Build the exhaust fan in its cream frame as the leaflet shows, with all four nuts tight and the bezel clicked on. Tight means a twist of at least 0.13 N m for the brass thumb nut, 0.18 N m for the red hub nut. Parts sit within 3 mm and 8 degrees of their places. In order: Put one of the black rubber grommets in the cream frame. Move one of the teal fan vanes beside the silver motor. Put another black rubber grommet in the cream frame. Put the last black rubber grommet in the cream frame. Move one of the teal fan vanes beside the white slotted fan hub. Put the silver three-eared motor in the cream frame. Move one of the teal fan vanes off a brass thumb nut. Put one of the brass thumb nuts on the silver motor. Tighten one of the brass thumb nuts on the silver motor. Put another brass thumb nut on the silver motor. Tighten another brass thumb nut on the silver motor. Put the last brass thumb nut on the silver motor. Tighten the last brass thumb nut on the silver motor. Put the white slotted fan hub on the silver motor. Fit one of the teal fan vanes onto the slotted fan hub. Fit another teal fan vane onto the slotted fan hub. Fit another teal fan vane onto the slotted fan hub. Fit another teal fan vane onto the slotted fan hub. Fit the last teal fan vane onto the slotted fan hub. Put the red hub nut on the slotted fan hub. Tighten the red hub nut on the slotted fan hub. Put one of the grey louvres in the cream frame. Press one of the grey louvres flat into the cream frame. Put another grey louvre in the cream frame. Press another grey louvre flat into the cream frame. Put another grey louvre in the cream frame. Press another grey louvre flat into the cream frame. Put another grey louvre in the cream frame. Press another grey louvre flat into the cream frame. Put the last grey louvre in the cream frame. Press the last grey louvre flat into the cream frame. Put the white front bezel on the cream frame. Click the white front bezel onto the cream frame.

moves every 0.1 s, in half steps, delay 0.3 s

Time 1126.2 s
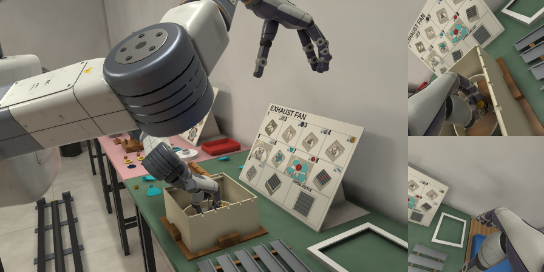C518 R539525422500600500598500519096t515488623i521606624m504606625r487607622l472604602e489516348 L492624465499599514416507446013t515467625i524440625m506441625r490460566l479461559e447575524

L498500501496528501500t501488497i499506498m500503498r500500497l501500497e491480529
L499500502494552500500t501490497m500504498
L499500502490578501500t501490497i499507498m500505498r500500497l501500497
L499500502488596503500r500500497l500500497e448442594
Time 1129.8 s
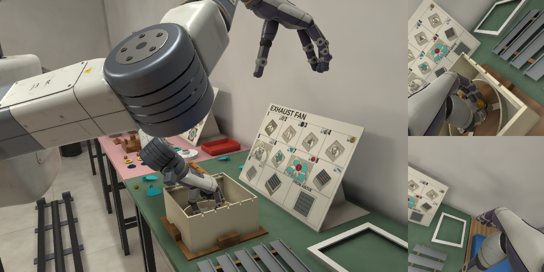C518 R539525422500600500598500519096t515488623i521606624m504606625r487607622l472604602e489517348 L492624465502600509404504473022t515472624i524435626m506435625r490459565l479461558e441568536

hold
hold
Lt500495500i500506500m500505500
hold
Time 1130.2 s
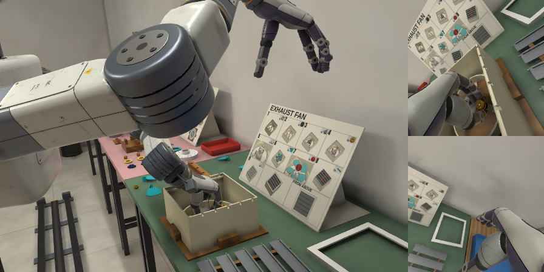C518 R539525421500600500598500519096t515488623i521606624m504606625r487607622l472604602e489517348 L492624465499599514416507446022t515472624i524435626m506435625r490460566l479461559e448575524

Lt500495500i500506500m500505500
Lt500495500i500502500m500505500
Lt500495500m500505500
Lt500500499m500505500
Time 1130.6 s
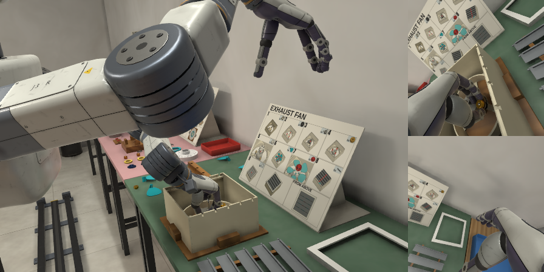C518 R539525421500600500598500519096t515488623i521606624m504606625r487607622l472604602e489517348 L492624465499599514416507446014t515468625i524439626m506439625r490460566l479461559e448575524

Lt500495498i499506498m500502498r500500499
Lt501489496i498509497m500504497r500500497l500499498
Lt501487496m500504497l501500497
Lt501488497r500500497l501500497
L498500501500504500500r500500497l501499498
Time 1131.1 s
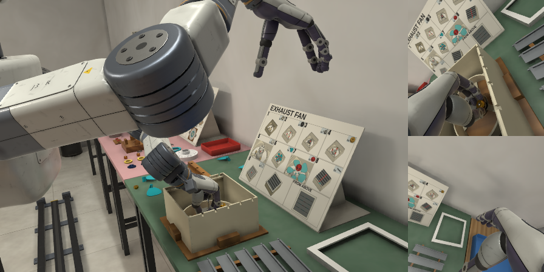C518 R539525422500600500598500519096t515488623i521606624m504606625r487607622l472604602e489517348 L492624465499599514416507446010t515467624i524440626m506443626r490460566l479461559e448575524

L499500502496524501500r500500497l500500498
L499500502494548502500m500505498r500500497l500500498e479470555
L499500504490576501500t501487496i499509498r500500497l500500498
L499500504488594501500t501486495i498509497m500506497l500499498
